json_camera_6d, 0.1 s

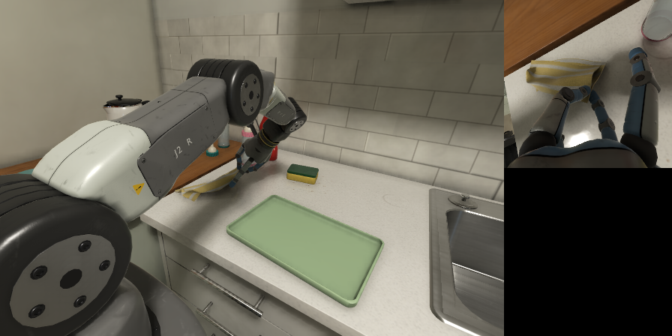R -32 -1 744, -54 56 63, 79 60 15, 0, tips 0 -4 123, 75 0 122, 0 8 125, -83 0 119. Camera 384, 2 -90 -43
{"arm": {"position": [-0.032, -0.001, 0.744], "rotation": [0.292, -0.577, 0.763, 0.789, 0.596, 0.149], "gripper": 0.000, "thumb": [0.000, -0.004, 0.123], "index": [0.075, 0.000, 0.122], "middle": [0.000, 0.008, 0.125], "ring": [-0.083, 0.000, 0.119]}}

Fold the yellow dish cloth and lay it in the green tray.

{"arm": {"position": [-0.012, 0.018, 0.745], "rotation": [0.406, -0.495, 0.768, 0.743, 0.668, 0.038], "gripper": 0.000, "thumb": [0.000, 0.014, 0.110], "index": [0.075, 0.000, 0.122], "middle": [0.000, -0.021, 0.104], "ring": [-0.085, 0.000, 0.117]}}
